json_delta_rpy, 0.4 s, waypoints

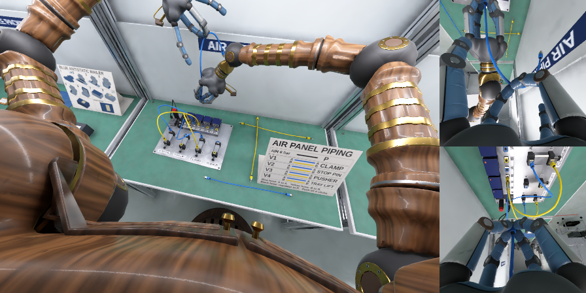R 677 273 323, -3 57 -82, -68 59 43, 9, tips 0 -15 178, 15 0 178, 0 13 178, -15 -1 178. L 749 249 574, 15 -62 -77, 64 66 -40, 0, tips 0 8 163, 115 1 177, -1 -9 164, -116 0 177. Base. Camera 104 21 872, 49 13 -86, 25 -97 0

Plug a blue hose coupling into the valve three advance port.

{"right": {"position": {"x": -0.1, "y": 0.0, "z": 0.1}, "grip": 0.00, "thumb": {"thumb_x": 0.0, "thumb_y": 15.1, "thumb_z": -9.3}, "index": {"index_x": -25.2, "index_y": -0.1, "index_z": -16.5}, "middle": {"middle_x": -0.2, "middle_y": -23.9, "middle_z": -15.7}, "ring": {"ring_x": 23.6, "ring_y": 1.2, "ring_z": -15.1}}, "left": {"position": {"x": -0.1, "y": 0.1, "z": 0.1}, "thumb": {"thumb_x": 0.0, "thumb_y": -17.6, "thumb_z": -16.2}, "index": {"index_x": 0.2, "index_y": 0.0, "index_z": 0.1}, "middle": {"middle_x": 1.1, "middle_y": 27.0, "middle_z": -25.7}, "ring": {"ring_x": -0.2, "ring_y": 0.0, "ring_z": 0.1}}}
